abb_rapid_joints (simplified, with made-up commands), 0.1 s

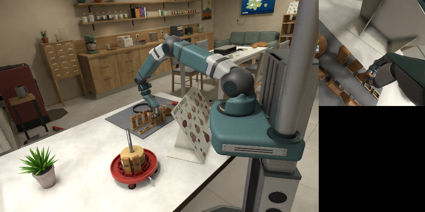R joints 33 63 68 73 171, 516 -310 99, 24 -5 -97, -87 43 -24, 9, tips 15 36 124, 24 60 126, 6 59 125. Torso joints 728. Base. Camera 153 719 656, 26 -87 -42, -96 -25 -9
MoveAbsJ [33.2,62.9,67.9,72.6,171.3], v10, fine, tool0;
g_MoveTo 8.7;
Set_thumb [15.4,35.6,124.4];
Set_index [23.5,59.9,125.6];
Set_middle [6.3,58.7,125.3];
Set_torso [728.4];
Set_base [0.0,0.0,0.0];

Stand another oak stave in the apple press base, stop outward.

MoveAbsJ [33.2,62.9,67.9,72.5,171.4], v10, fine, tool0;
g_MoveTo 0.0;
Set_thumb [16.2,48.5,119.9];
Set_index [22.5,52.9,122.6];
Set_middle [6.3,51.7,122.3];
